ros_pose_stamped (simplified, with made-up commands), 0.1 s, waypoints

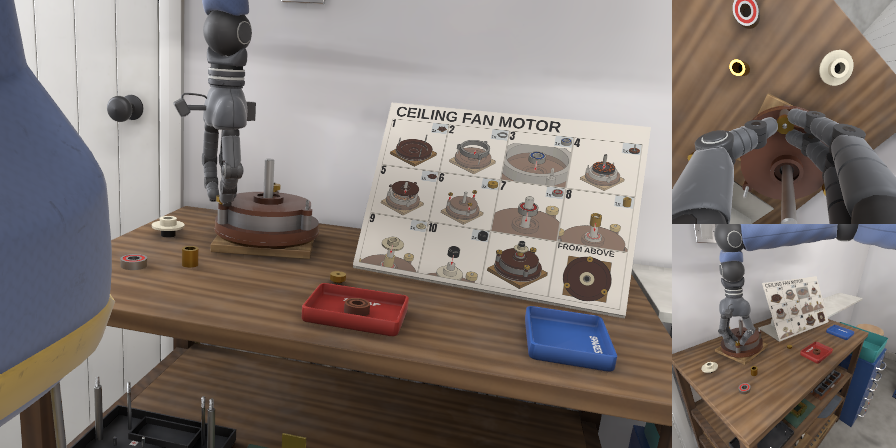R 794 52 102, 0 0 -100, 78 63 1, 11, tips 0 -20 176, 15 14 177, -15 14 178. Base. Camera -189 -428 350, 93 26 -26, 29 -96 7
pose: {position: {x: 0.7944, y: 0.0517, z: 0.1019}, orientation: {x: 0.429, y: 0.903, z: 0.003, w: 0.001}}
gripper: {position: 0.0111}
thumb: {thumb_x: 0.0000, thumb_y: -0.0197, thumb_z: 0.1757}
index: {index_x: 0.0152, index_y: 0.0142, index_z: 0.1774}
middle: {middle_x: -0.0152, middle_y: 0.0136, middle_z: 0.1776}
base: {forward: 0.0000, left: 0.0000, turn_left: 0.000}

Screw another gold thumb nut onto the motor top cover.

pose: {position: {x: 0.7944, y: 0.0514, z: 0.1024}, orientation: {x: 0.604, y: 0.797, z: 0.003, w: 0.001}}
gripper: {position: 0.0092}
thumb: {thumb_x: 0.0000, thumb_y: -0.0207, thumb_z: 0.1757}
index: {index_x: 0.0152, index_y: 0.0152, index_z: 0.1774}
middle: {middle_x: -0.0152, middle_y: 0.0146, middle_z: 0.1776}
base: {forward: 0.0000, left: 0.0007, turn_left: 0.000}
